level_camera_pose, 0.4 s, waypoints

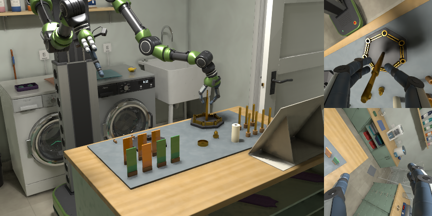R -241 244 1239, 40 59 -70, -7 -74 -67, 126, tips 0 -75 146, 12 74 147, -12 74 147. L 238 586 1812, -21 98 -1, 98 21 4, 29, tips 0 23 145, 12 -22 147, -12 -24 146. Base. Camera 1573, -1 32 95, 100 2 0
R440561560540559430493426433126t500500500i500500500m500500500 L560646703479598499598521504029t500500500i500500500m500500500 B500500500

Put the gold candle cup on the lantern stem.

L559613703479598498598521504028m500502500
